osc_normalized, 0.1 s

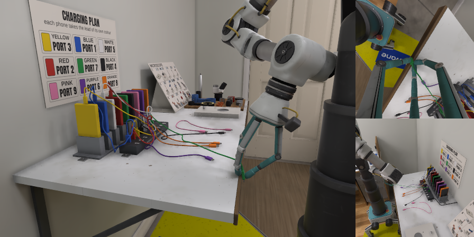R 231 12 13, 35 0 -94, 94 0 35, 7, tips 0 -19 200, 4 1 201, -5 1 201. Base. Camera 214 562 286, 30 -92 -25, -95 -30 -2

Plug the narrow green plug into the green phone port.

[0.000, 0.000, 0.000, 0.000, 0.000, 0.000, 0.95, 0.000, 0.007, -0.001, -0.007, -0.004, -0.002, 0.010, -0.007, -0.002, 0.000, 0.000, 0.000]
